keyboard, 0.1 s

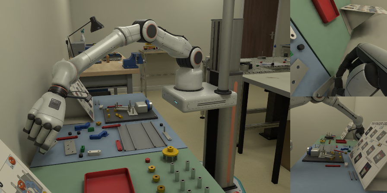R -361 400 757, -46 87 -14, 28 -1 -96, 0, tips 24 55 153, 27 76 156, 10 64 89, -15 61 79, -31 60 72. Base. Camera 1264, -1 28 96, 100 2 0

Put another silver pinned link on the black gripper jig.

> d6 s3 e4
